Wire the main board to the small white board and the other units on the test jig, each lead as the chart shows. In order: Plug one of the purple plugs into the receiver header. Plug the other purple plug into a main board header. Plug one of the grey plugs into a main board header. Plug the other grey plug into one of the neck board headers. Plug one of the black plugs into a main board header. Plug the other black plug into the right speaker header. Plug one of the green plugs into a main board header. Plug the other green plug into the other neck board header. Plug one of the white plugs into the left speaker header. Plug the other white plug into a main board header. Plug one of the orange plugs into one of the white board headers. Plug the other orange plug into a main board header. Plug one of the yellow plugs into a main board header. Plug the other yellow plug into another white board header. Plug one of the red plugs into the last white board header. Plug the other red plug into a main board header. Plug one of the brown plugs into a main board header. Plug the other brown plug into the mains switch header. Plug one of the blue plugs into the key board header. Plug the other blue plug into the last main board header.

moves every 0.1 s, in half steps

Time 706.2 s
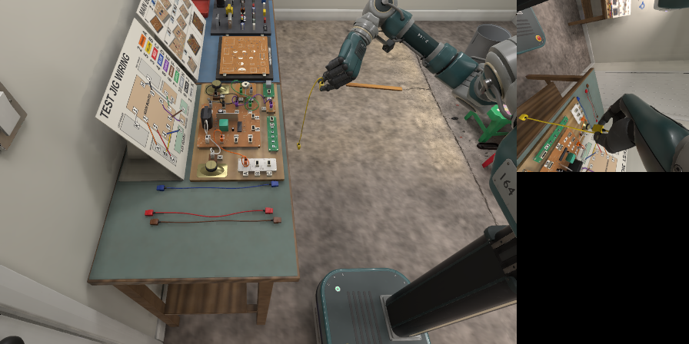C555 R547638419429571499502501400004t515533625i516558625m507545563r490543556l478542551e639625399

hold
hold
Rt502516495i502487495
hold
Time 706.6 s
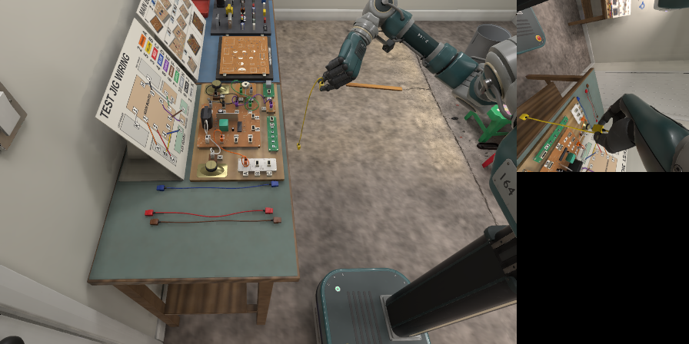C555 R547638419429571499502501400004t515533625i516558625m507545563r490543556l478542551e639625399

hold
R494504497
R489508497
R482512497
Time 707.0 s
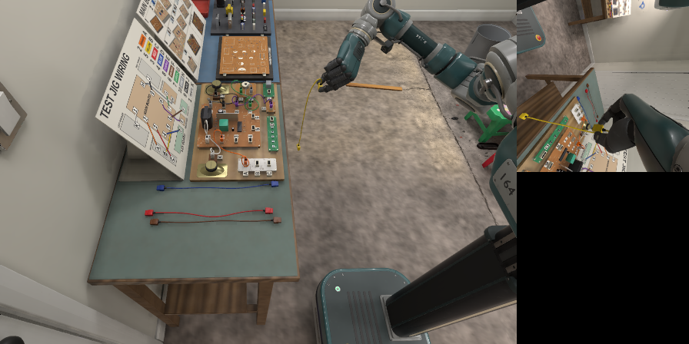C555 R546639419429571499502500400004t515533625i516559625m507545563r490543556l478542551e638626399

R477518497
R470522496
R466524497498500501500
R461526497498502501500
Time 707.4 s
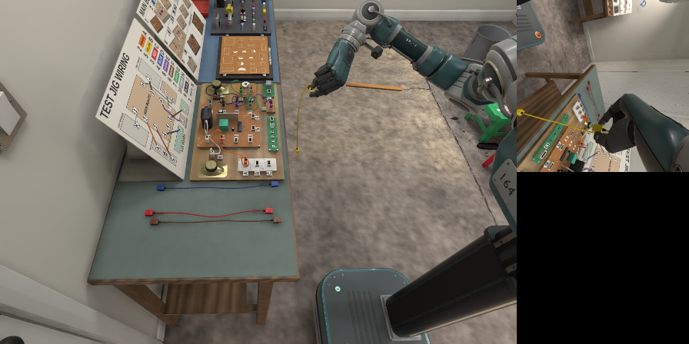C555 R540644419429571498502500400004t515533625i516559625m507545563r490543556l478542551e635627400

R461528497
R463528496
R465528495
R463526496500502500500
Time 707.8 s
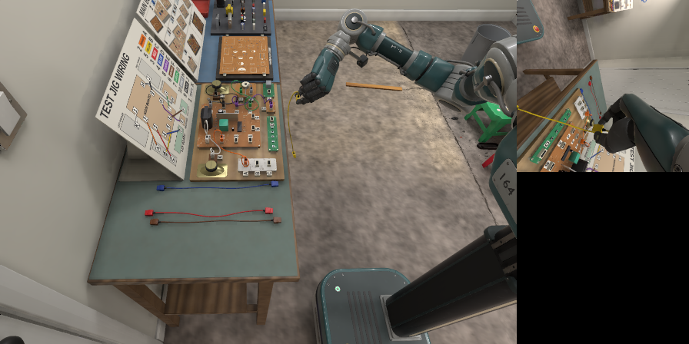C555 R531651418429571499502500400004t515533625i516559625m507545563r490543556l478542551e629628402

R463526496
R463528496502502499500
R464528498502504499500
R466528497
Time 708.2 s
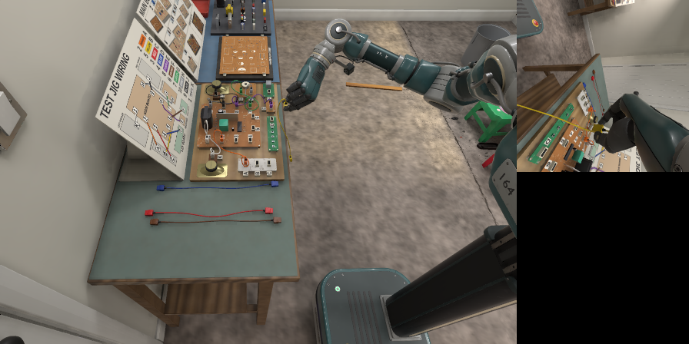C555 R523657418430571500500500400004t515533625i516559625m507545563r490543556l478542551e623630403

R467528496500502500500e467512496
R467528496
R467530496500502500500
R466530497
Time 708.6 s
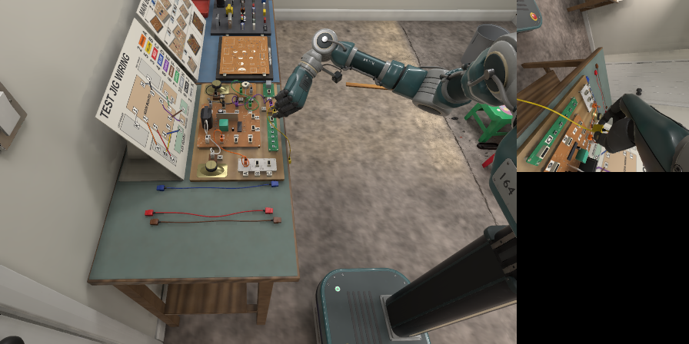C555 R515664418430571501498499400004t515533625i516559625m507545563r490543556l478542551e616632402

R466532497
R468532497
R471532498
R470532496
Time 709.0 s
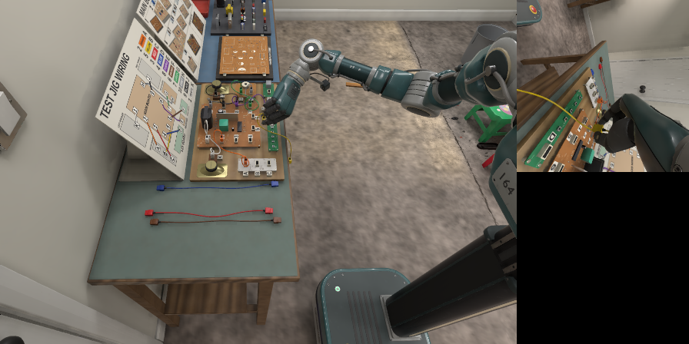C555 R508671418430571501498499400004t515533625i516559625m507545563r490543556l478542551e609633402

R469530495
R473526497
R478522499
R485516497
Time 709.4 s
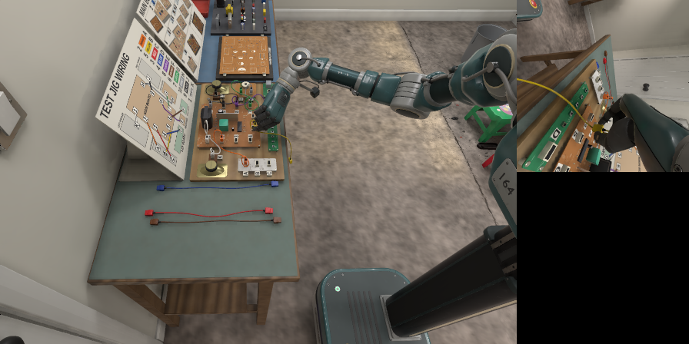C555 R501677417430571501498499400004t515533625i516559625m507545563r490543556l478542551e602634402

R489510497
R496504498
hold
hold
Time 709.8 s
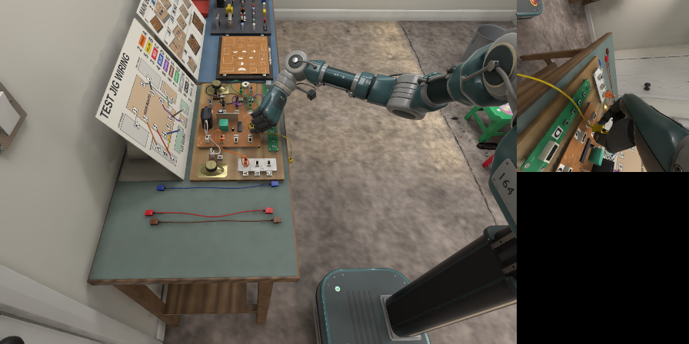C555 R500679417430571501498499400004t515533625i516558625m507545563r490543556l478542551e600634401

hold
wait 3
R503498498
hold
hold
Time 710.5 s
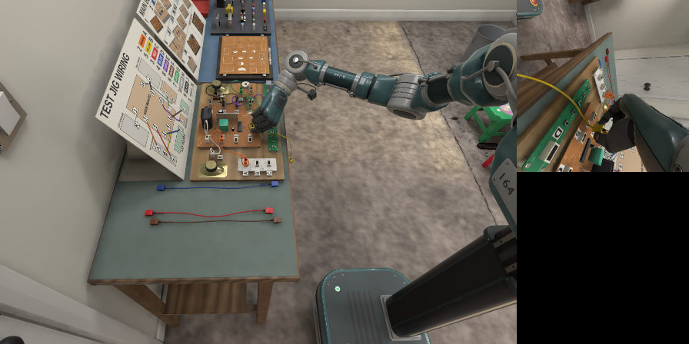C555 R500679417430571501498499400004t515533625i516558625m507545563r490543556l478542551e601634401

hold
R499498498
R496500498
R492500498t503516495
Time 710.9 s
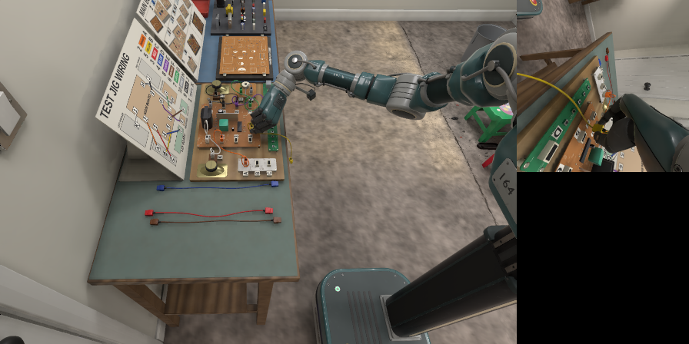C555 R499679417430571501498499400004t515533625i516558625m507545563r490543556l478542551e600634401

R490500499
R491498501
R493498500
R492500498
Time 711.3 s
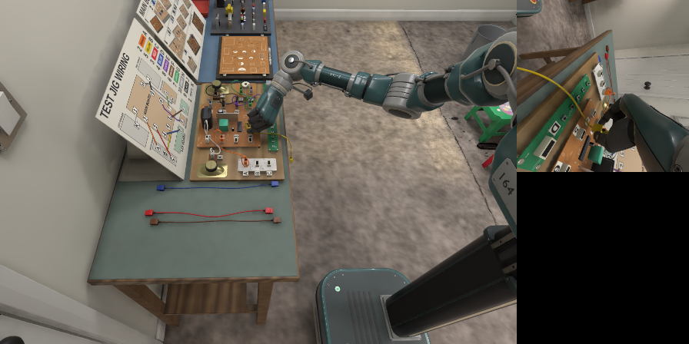C555 R497679418430571501498499400004t516533625i516559625m507545563r490543556l478542551e598634401

R492500498
R490500499
R491500501
R492500502
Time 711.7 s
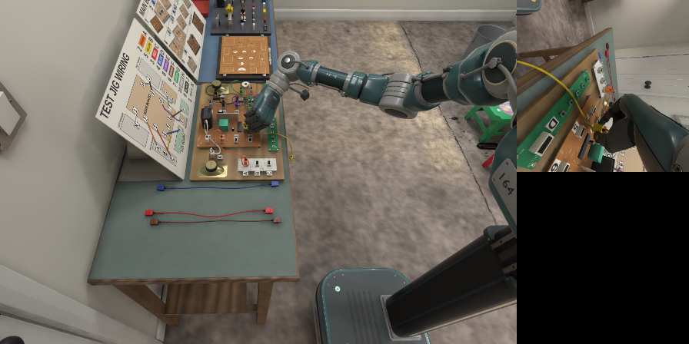C555 R494680418430571501498499400004t516533625i516559625m507545563r490543556l478542551e595634402

R493500504
R497500506
R502500508
R503498510
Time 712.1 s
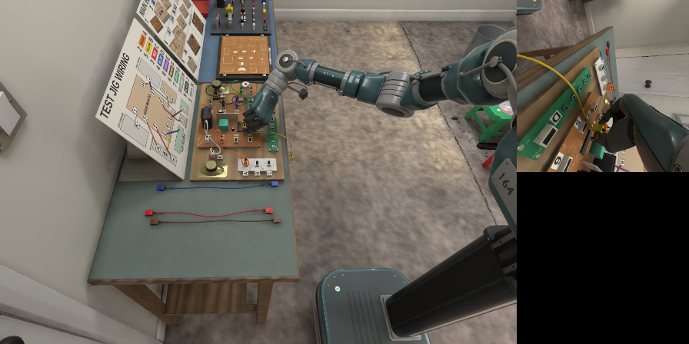C555 R494681420430571501498499400004t516533625i516559625m507545563r490543556l478542551e593633402

R503496510
R507496508
R508498507
R510498506
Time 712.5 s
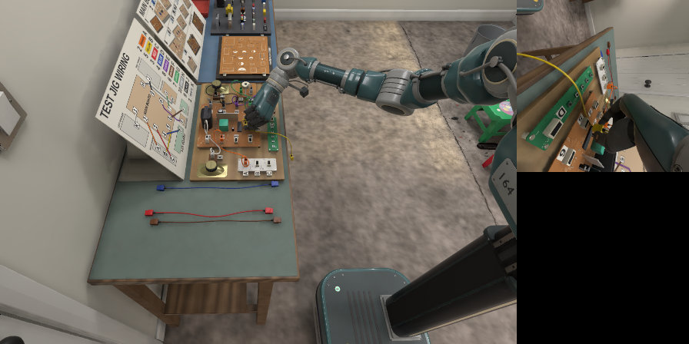C555 R494680422430571501498499400004t516533625i516559625m507545563r490543556l478542551e593632403

R511498503t501516494e501502497
R513498502
R513500502
R513498502
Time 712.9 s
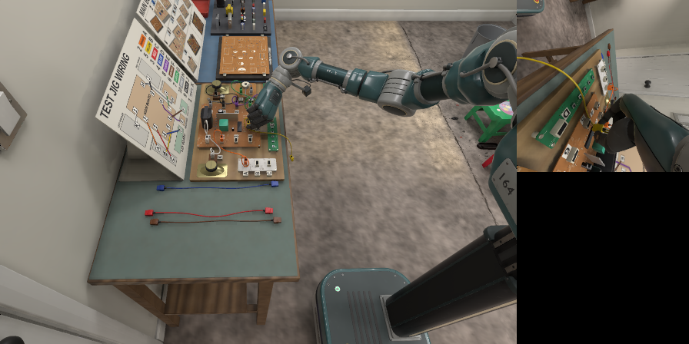C555 R497680423430571501498499400003t515534624i516559626m507545563r490543556l478542551e594633403

R513498499
R513496499
R512496500
R513498499
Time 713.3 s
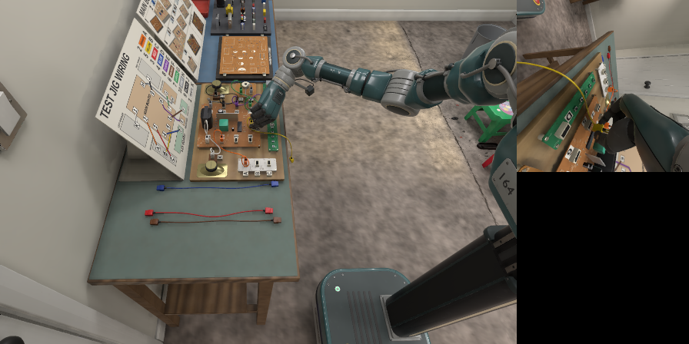C555 R499680423430571501498499400003t515534624i516559626m507545563r490543556l478542551e597633403

R512498497
hold
hold
hold
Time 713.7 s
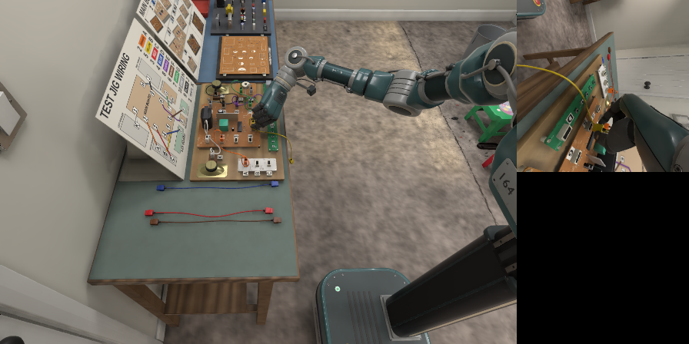C555 R500680423430571501498499400003t515534624i516559626m507545563r490543556l478542551e598633403

hold
hold
Rt501514495
hold
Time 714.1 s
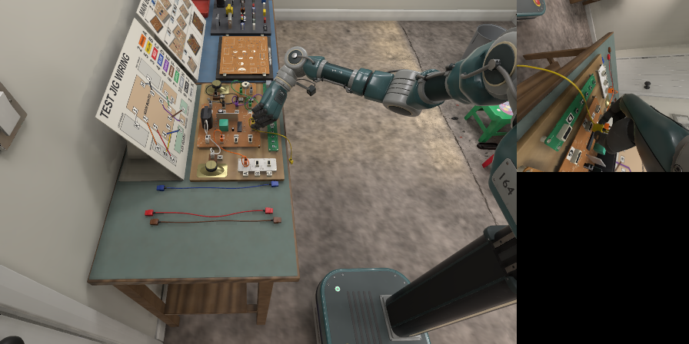C555 R500680423430571501498499400003t515534624i516559626m507545563r490543556l478542551e598633403

hold
hold
R502500499500498500500
R503502498498496501500
R503502498498496501500
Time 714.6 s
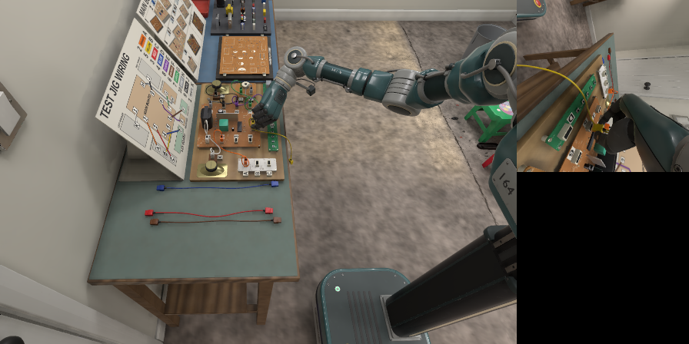C555 R500680423430571500499499400003t515534624i516559625m507545563r490543556l478542551e597633403

R503500498498496501500
R502498499498496501500
R504500500497496502500
R504502500497496502500
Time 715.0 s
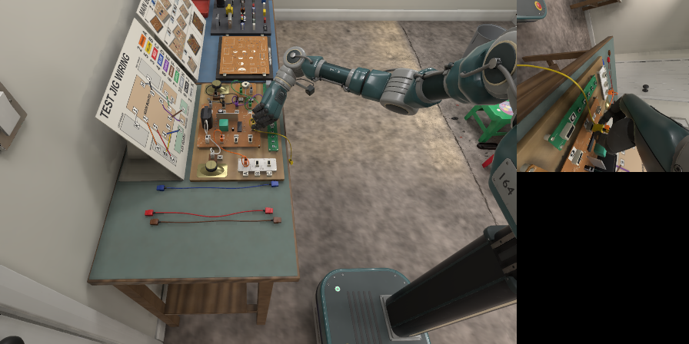C555 R500681423429570496503497400003t515534624i516559625m507545563r490543556l478542551e596632403

hold
hold
hold
hold
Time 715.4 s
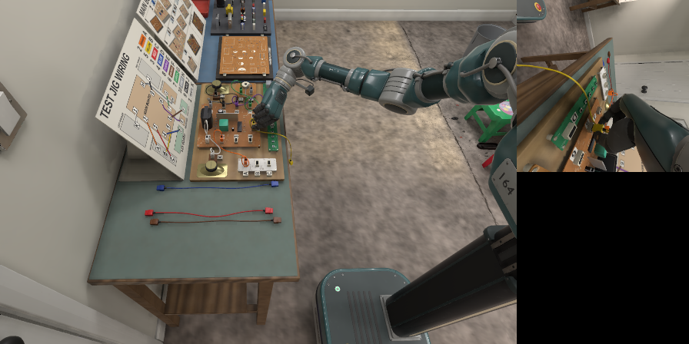C555 R501681423429570495504496400003t515534624i516559625m507545563r490543556l478542551e595632404

hold
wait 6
R502500496
hold
R502502499
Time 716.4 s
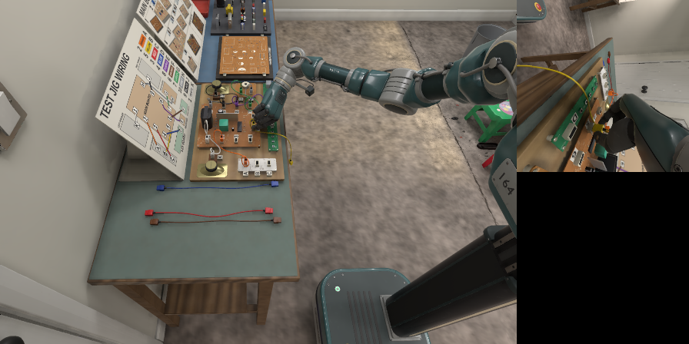C555 R501681423429570495504496400003t515534624i516559625m507545563r490543556l478542551e595632403

hold
hold
hold
R501502497
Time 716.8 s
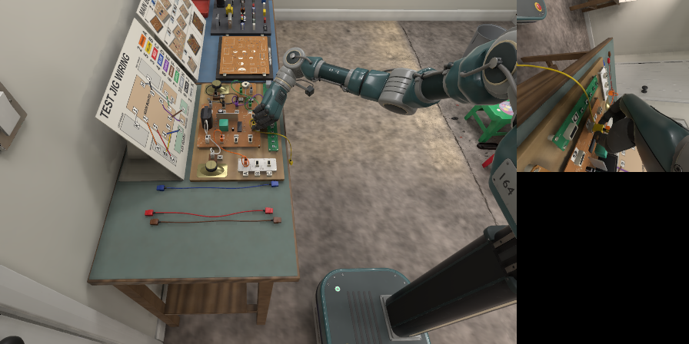C555 R501682423429570495504496400003t515534624i516559625m507545563r490543556l478542551e595632403

hold
R502502496
R503504498
hold
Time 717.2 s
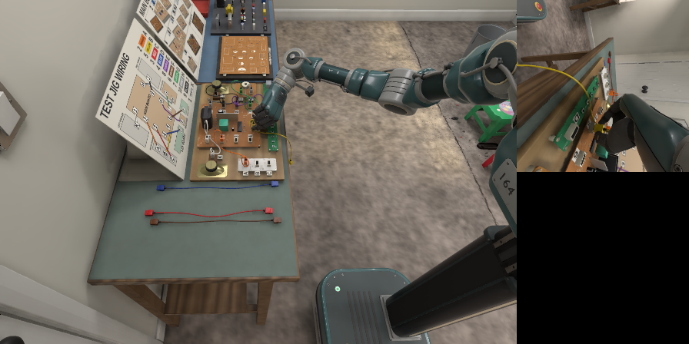C555 R501682423429570495504496400003t514534624i516559626m507545563r490543556l478542551e595632403

R501498497
hold
hold
hold
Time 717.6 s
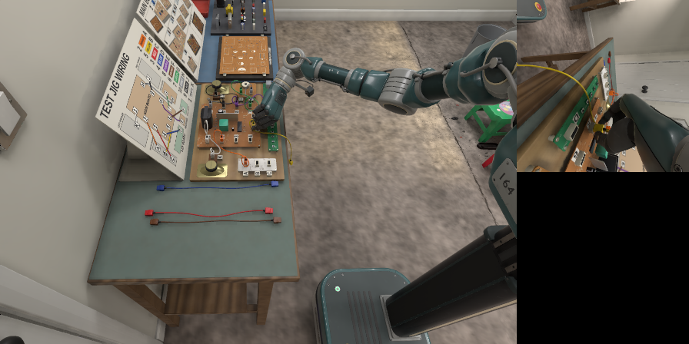C555 R500682423429570495504496400003t514534624i516559626m507545563r490543556l478542551e595632403

hold
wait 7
Rt503516495i503483494
Rt503517495i503482494
hold
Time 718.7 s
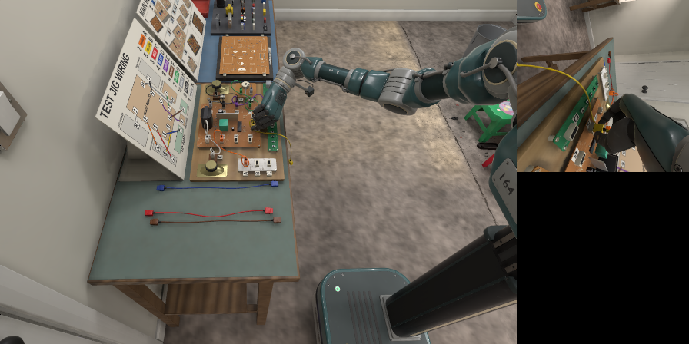C555 R500682423429570495504496400003t514534624i516559626m507545563r490543556l478542551e595632403

hold
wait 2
R502500499498500501500
R502502499497502499500
R501502497497502499500
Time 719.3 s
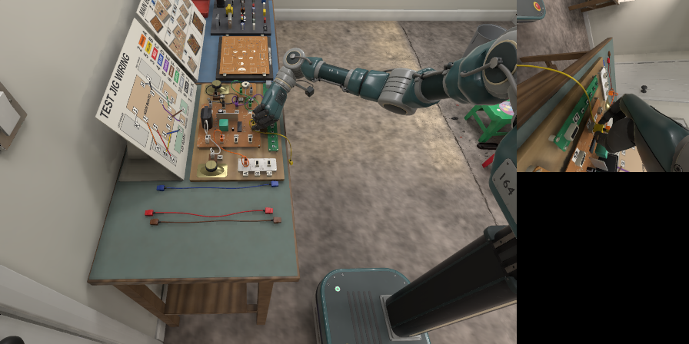C555 R501682423429570494503495400003t514534624i516559626m507545563r490543556l478542551e595632403

R501504497496502500500
R502504499496502500500
R501504497496502500500
R501506497496504500500
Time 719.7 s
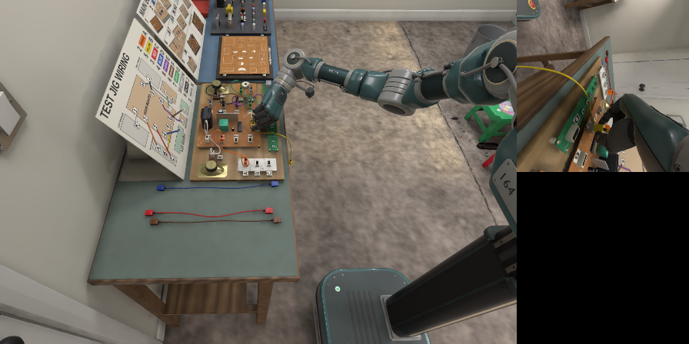C555 R500682423428570493502492400003t513534624i516559626m507545563r490543556l478542551e594632403

R503506498
R503506498497502499500t505517494i503482493
R503506498
R503508498499500498500
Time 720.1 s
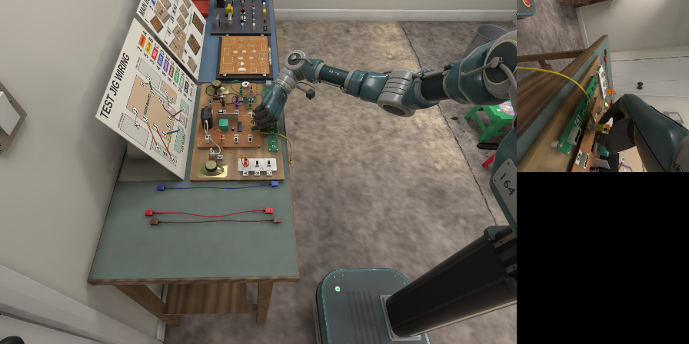C555 R501683423428569493500490401003t513534624i516559626m507545563r490543556l478542551e594633403

R503508498499500498500
R503508498
R503510498497502499500
R503510498t506516495
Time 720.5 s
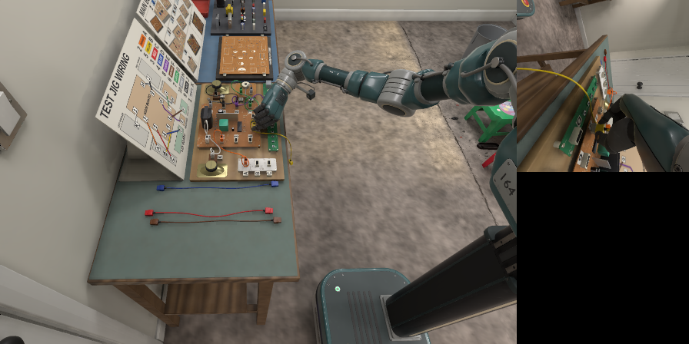C555 R501683424428569493499489401003t513535624i515560626m507545563r490543556l478542551e594633403

R503510498
R503512498499500498500
R503514498
hold
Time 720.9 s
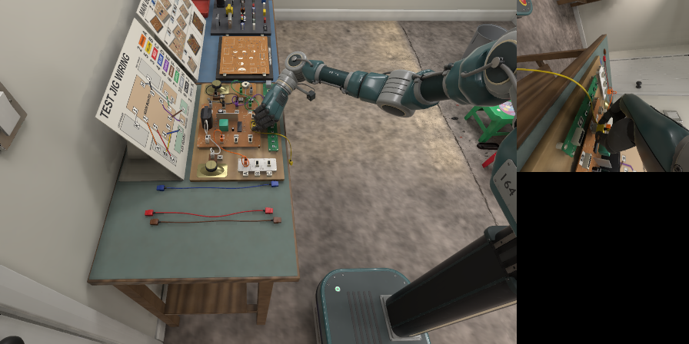C555 R501684424428569492499488401003t513535624i515560626m507545563r490543556l478542551e593633402

R503508498499500498500
Rt508516495
hold
hold
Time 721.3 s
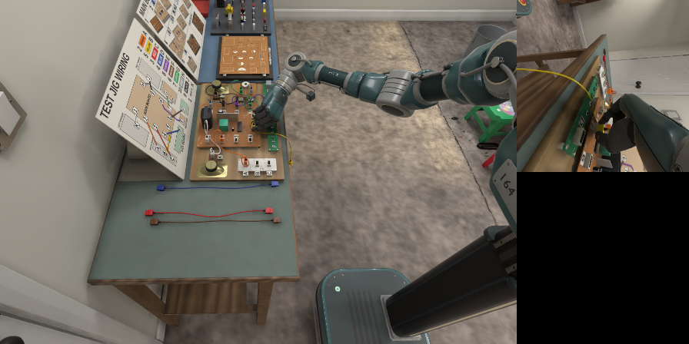C555 R501684424428569492499487401003t513535624i515560626m507545563r490543556l478542551e593633403

hold
hold
hold
hold
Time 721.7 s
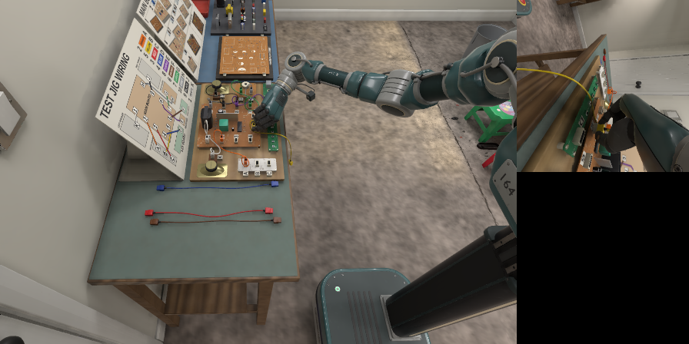C555 R501684424428569492499487401003t513535624i515560626m507545563r490543556l478542551e593633403

R503506498503500498500
R502506496505498497500
R502504496505498497500
R502502496504498500500
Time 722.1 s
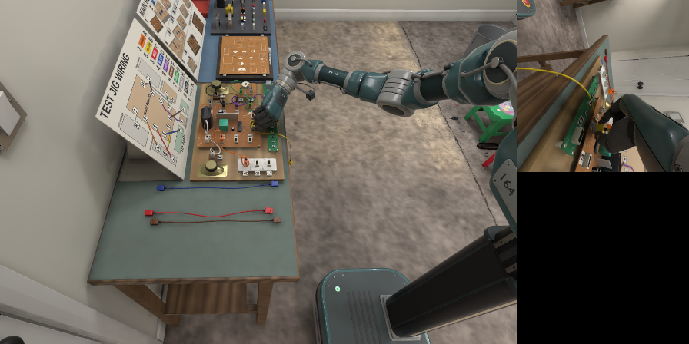C555 R501684424429570493500490401003t514534624i516559626m507545563r490543556l478542551e594632403

R502502496504496500500
R502502496506496499500
R502500496506498499500
R502498496504498500500
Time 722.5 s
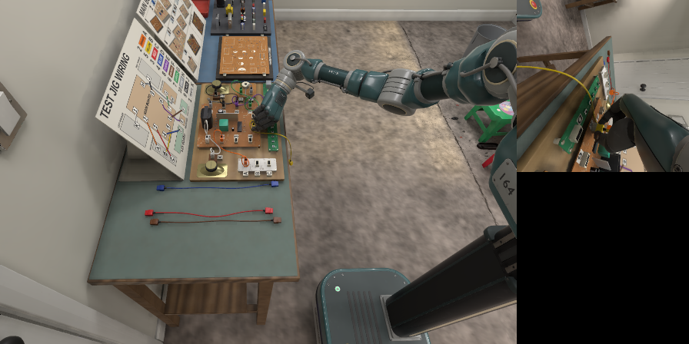C555 R501683424429570494502494400003t515534624i516559626m507545563r490543556l478542551e594632403

hold
hold
R503500498
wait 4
R502498496
R502496496
hold
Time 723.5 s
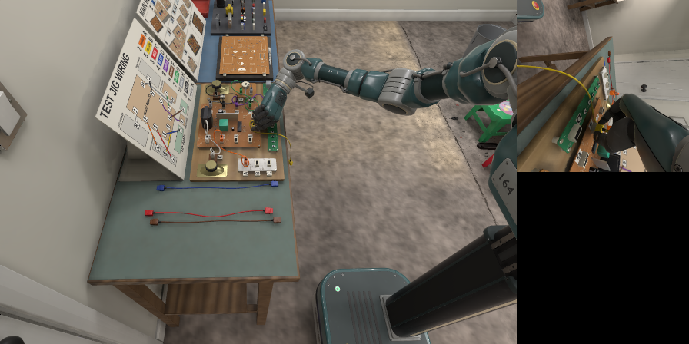C555 R501683423429570494502494400003t516533624i516559626m507545563r490543556l478542551e595632403

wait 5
Rt503517494
hold
hold
Rt501509497i501491497
Rt501500500i500500501
Rt500499500i500501500
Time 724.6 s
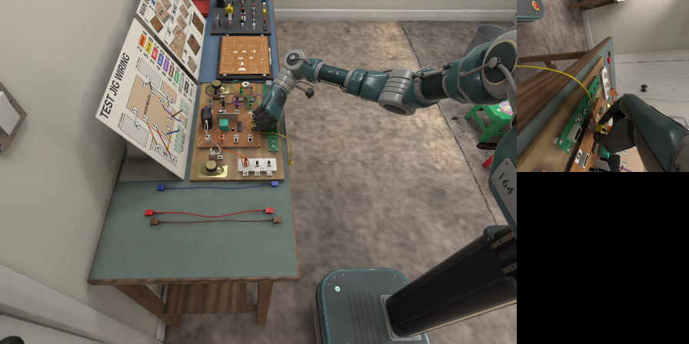C555 R501683423429570494503494400005t516532624i516559626m507545563r490543556l478542551e595632403

Rt501499500i500501500
R502498499t501499500i500502499
Rt501498500i500503500
Rt500497500i499503500
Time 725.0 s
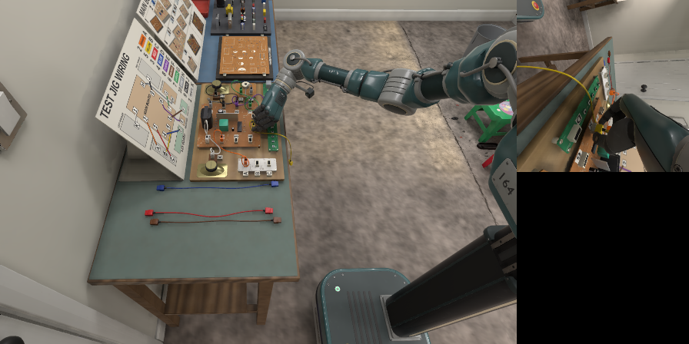C555 R501683423429570494503494400008t517530625i516562626m507545563r490543556l478542551e595632403

Rt499498500i499503500m500500502r500499502l500499501
Rt499500500m500497504r500498506l500500503
Rm499500505r500499504l500499503
Rm499500504r500497504l501498506
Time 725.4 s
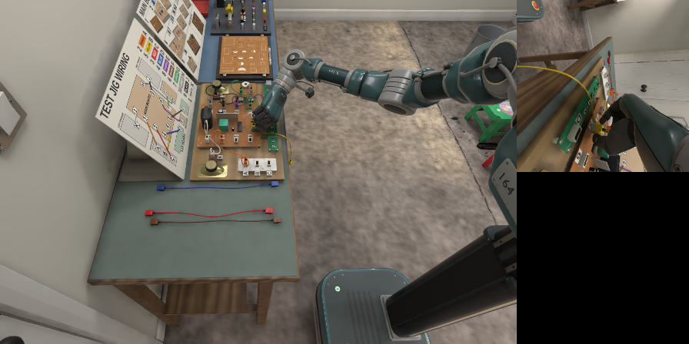C555 R501683423429570494503494400010t516529625i515565626m507543566r490542561l478541553e595632403

Rm499502505r500498504
Rm500500506r500499504l500500503
Rr500500502l500500502
Rt499500500m500499503r500500502
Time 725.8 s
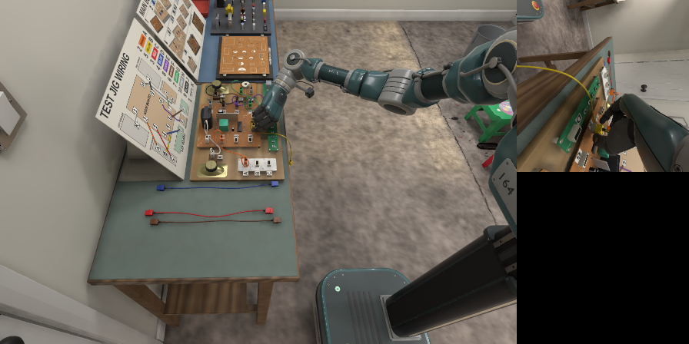C555 R501683423429570494503494400011t516529625i515565626m506544573r490540565l478540558e595632403

R503494498t499499500i500501500r500500501
R508488498
R513480499t500498500
R521476500501498502500
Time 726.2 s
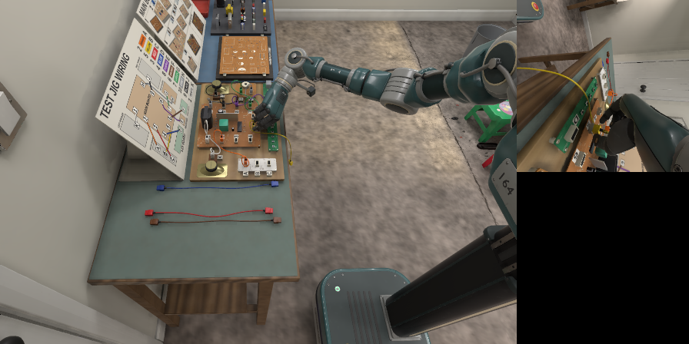C555 R502681424429570494503494400012t515528625i515566626m506543574r490540566l478539559e597632404

R529472502t500498500i500501500
R538468501503496501500
R544466500504494502500i500502500e539496503
R548468500503494505500
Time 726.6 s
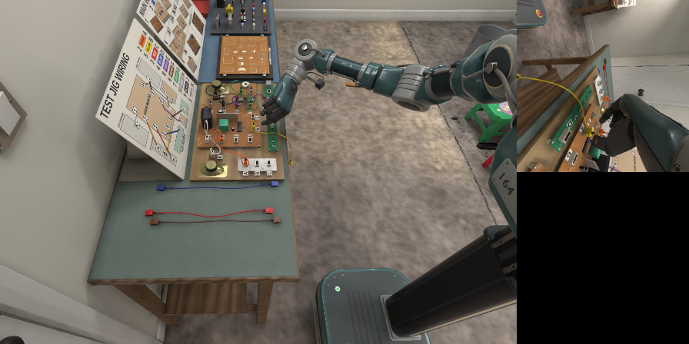C555 R509674424428569494506497400014t515526625i515567626m506543574r490540566l478539559e605631405

R549474502503494505500t500499500
R552478502503492505500
R551482505503492505500
R551488505503490505500
